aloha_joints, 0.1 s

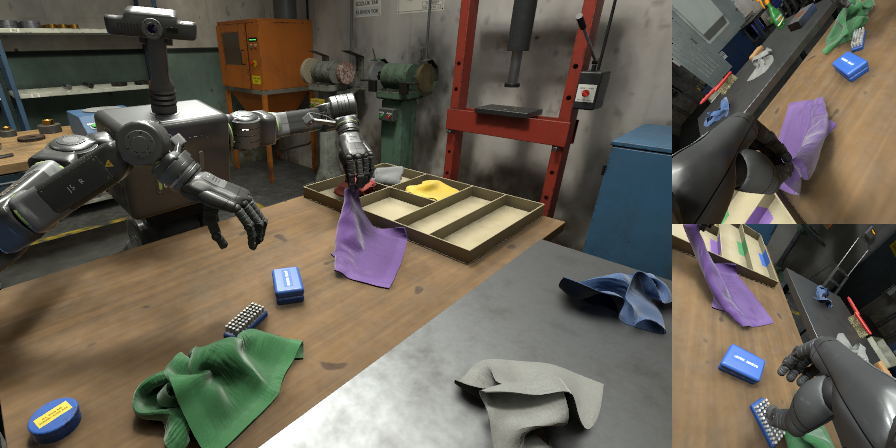R joints 88 43 -55 109 80 -77 12, 518 -101 951, 5 7 -100, 64 76 9, 40, tips 15 19 124, 21 74 125, 4 74 125, -13 75 122, -28 77 109. L joints 91 86 -64 127 91 -59 13, 439 290 935, 11 -7 -99, -85 50 -14, 0, tips 15 -45 122, 17 -59 127, 3 -53 125, -12 -49 122, -28 -51 109. Torso joints 170. Base. Camera 1093 -429 1272, -64 65 -42, 72 70 -2
[1.591, 1.507, -1.121, 2.215, 1.582, -1.037, 0.219, 0.00, 0.015, -0.045, 0.122, 0.017, -0.059, 0.127, 0.003, -0.053, 0.125, -0.012, -0.049, 0.122, -0.028, -0.051, 0.109, 1.539, 0.745, -0.965, 1.894, 1.404, -1.338, 0.207, 0.42, 0.015, 0.019, 0.124, 0.021, 0.074, 0.125, 0.004, 0.074, 0.125, -0.013, 0.075, 0.122, -0.028, 0.077, 0.109, 0.170, 0.000, 0.000, 0.000]

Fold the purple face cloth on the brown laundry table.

[1.592, 1.454, -1.111, 2.128, 1.608, -1.052, 0.144, 0.00, 0.019, -0.070, 0.110, 0.019, -0.038, 0.118, 0.004, -0.046, 0.121, -0.012, -0.049, 0.122, -0.028, -0.051, 0.109, 1.551, 0.693, -0.985, 1.915, 1.360, -1.351, 0.286, 0.41, 0.015, 0.020, 0.124, 0.021, 0.073, 0.125, 0.004, 0.074, 0.125, -0.013, 0.074, 0.122, -0.028, 0.077, 0.109, 0.170, 0.000, 0.000, 0.000]
